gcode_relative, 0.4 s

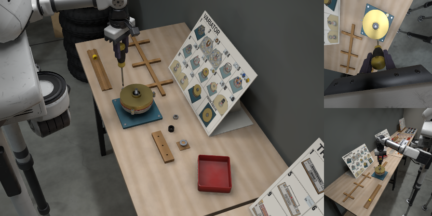R 537 271 1096, 0 0 -100, -84 -55 0, 31. Base. Camera 248 -831 1982, 26 64 -72, 93 -36 3

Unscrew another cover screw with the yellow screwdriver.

G91 G1 X-3.8 Y1.1 Z0.1 A-0.1 B0.0 C-50.1 S0.3
